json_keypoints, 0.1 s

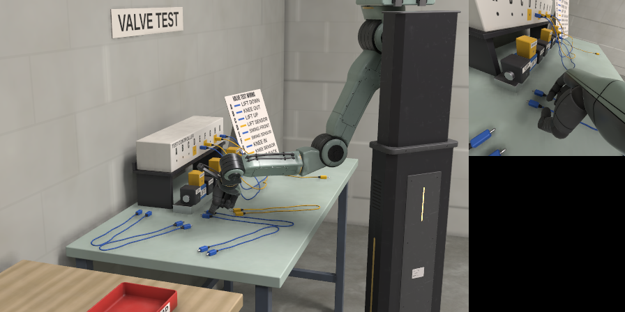R 285 512 30, 27 29 -92, 74 -67 0, 8, tips 22 37 128, 24 76 130, 8 52 89, -13 48 80. Base. Camera -1643 1250 748, 89 -38 -24, -39 -92 -1
{"arm": {"points": [253.1, 477.2, 140.4, 274.8, 521.7, 30.2, 295.4, 503.1, 30.3], "thumb": [22.0, 37.1, 128.4], "index": [23.5, 75.8, 130.5], "middle": [8.2, 52.3, 89.1], "ring": [-13.3, 48.4, 79.6]}, "base": [0.0, 0.0, 0.000]}

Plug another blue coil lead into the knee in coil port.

{"arm": {"points": [263.0, 479.9, 135.3, 277.9, 517.7, 21.5, 298.7, 499.5, 21.6], "thumb": [21.4, 36.5, 128.2], "index": [23.4, 75.8, 130.5], "middle": [8.2, 52.3, 89.3], "ring": [-13.3, 48.6, 78.8]}}
